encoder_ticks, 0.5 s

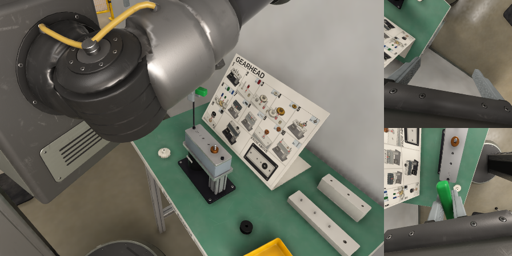R joints 108 19 -112 124 -68 6 104, 422 -138 1115, 0 -1 -100, -100 2 0, 17. L joints 117 18 -110 81 -83 27 150, 583 188 1256, 0 0 -100, 0 100 0, 110. Torso joints 899. Base. Camera -92 -473 1554, 61 41 -68, 55 -83 0
3278,2260,771,3454,1276,2115,3227,17,3382,2256,796,2975,1100,2356,3757,110,899,0,0,2048

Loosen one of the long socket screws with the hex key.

3272,2258,769,3451,1277,2108,3225,0,3382,2256,796,2975,1100,2356,3757,110,899,0,0,2048
